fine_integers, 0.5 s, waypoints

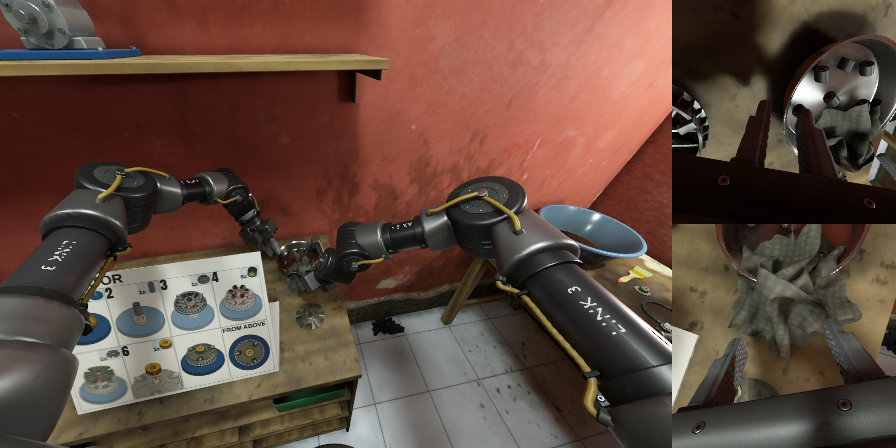R 550 145 53, 37 43 -82, 75 -66 0, 70. L 648 303 57, 1 -36 -93, 4 -93 36, 23. Base. Camera 136 12 622, 77 11 -63, 14 -99 0
55012,14489,5335,-25302,-11535,-7948,7000,64762,30292,5693,27756,531,48,2300,0,0,0

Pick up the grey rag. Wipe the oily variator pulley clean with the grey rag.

56738,16509,1751,-25284,-11545,-7982,7000,64747,29451,3634,27757,523,70,2300,-4,0,1
